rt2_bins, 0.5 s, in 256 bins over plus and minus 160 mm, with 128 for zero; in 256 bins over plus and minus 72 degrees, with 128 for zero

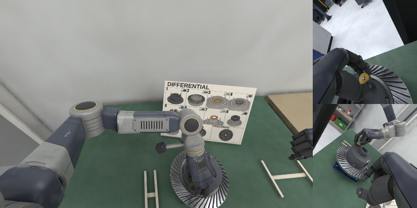R 324 -454 228, -5 33 -94, -17 93 33, 5, tips 15 32 124, 16 61 125, 7 43 74, -10 41 66, -21 39 60. L 249 -118 151, -1 -1 -100, 90 43 -1, 15, tips 18 -37 122, 25 -63 125, 4 -70 127, -10 -41 58, -21 -40 52. Base. Camera 110 -1 704, 67 4 -74, 5 -100 0

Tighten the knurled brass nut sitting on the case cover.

0 129 128 128 128 128 128 241 128 128 128 128 128 128 128 128 128 128 128 128 128 128 128 121 120 131 128 128 131 196 132 146 134 132 113 133 126 107 135 128 129 130 128 129 129 128 128 128
